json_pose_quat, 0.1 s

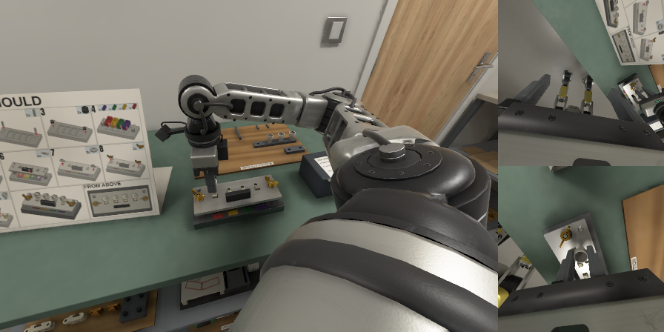R 360 -280 77, -1 0 -100, 69 -73 -1, 23. L 435 41 305, 0 0 -100, 0 -100 0, 110. Base. Head -53 40. Camera 91 -68 405, 46 -62 -64, -80 -60 0
{"right": {"position": [0.360, -0.280, 0.077], "rotation": [0.003, -0.929, -0.369, 0.003], "gripper": 0.023}, "left": {"position": [0.435, 0.041, 0.305], "rotation": [0.000, 1.000, 0.001, 0.001], "gripper": 0.110}, "base": [0.000, 0.000, 0.000], "head": [-0.932, 0.694]}

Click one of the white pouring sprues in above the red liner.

{"right": {"position": [0.359, -0.281, 0.080], "rotation": [0.003, -0.930, -0.369, 0.004], "gripper": 0.011}, "left": {"position": [0.434, 0.041, 0.305]}}
